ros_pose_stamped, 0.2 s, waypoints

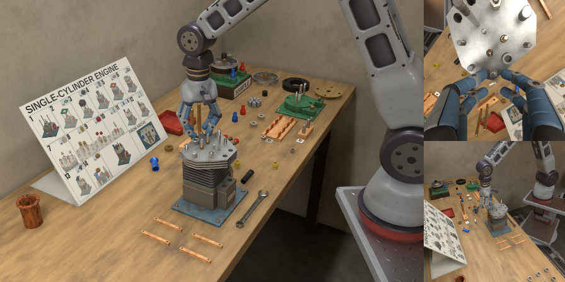R 734 -256 187, 0 0 -100, 96 27 0, 23, tips 18 -19 147, 18 19 147, -18 19 146, -18 -20 147. Base. Camera 752 757 761, -4 -85 -52, -100 5 0
pose: {position: {x: 0.7338, y: -0.2557, z: 0.1867}, orientation: {x: -0.606, y: -0.795, z: 0.000, w: 0.001}}
gripper: {position: 0.0226}
thumb: {thumb_x: 0.0183, thumb_y: -0.0192, thumb_z: 0.1466}
index: {index_x: 0.0184, index_y: 0.0194, index_z: 0.1468}
middle: {middle_x: -0.0184, middle_y: 0.0187, middle_z: 0.1462}
ring: {ring_x: -0.0184, ring_y: -0.0203, ring_z: 0.1467}
base: {forward: 0.0000, left: 0.0000, turn_left: 0.000}

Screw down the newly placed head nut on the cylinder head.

pose: {position: {x: 0.7336, y: -0.2558, z: 0.1864}, orientation: {x: -0.608, y: -0.794, z: 0.000, w: 0.000}}
gripper: {position: 0.0123}
thumb: {thumb_x: 0.0183, thumb_y: -0.0142, thumb_z: 0.1466}
index: {index_x: 0.0184, index_y: 0.0143, index_z: 0.1467}
middle: {middle_x: -0.0184, middle_y: 0.0157, middle_z: 0.1462}
ring: {ring_x: -0.0184, ring_y: -0.0146, ring_z: 0.1466}
base: {forward: 0.0001, left: 0.0001, turn_left: 0.001}
